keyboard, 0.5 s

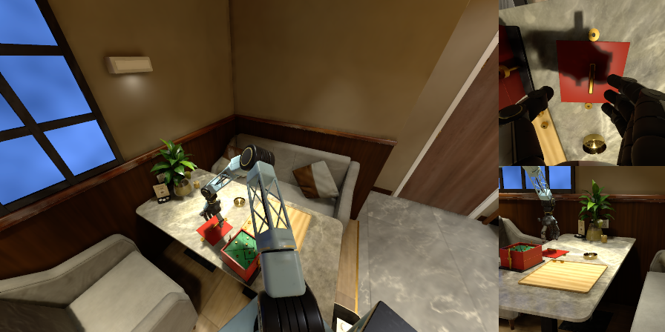R -243 961 775, 0 100 -2, -76 1 65, 93, tips 0 -64 176, 30 53 178, 0 52 178, -30 52 178. Base. Camera 1090, 0 55 84, 100 0 0

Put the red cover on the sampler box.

> a18 f28 w12 q1 x39 thumb 0 14 0 index 0 -18 0 middle 0 -18 0 ring 0 -17 0
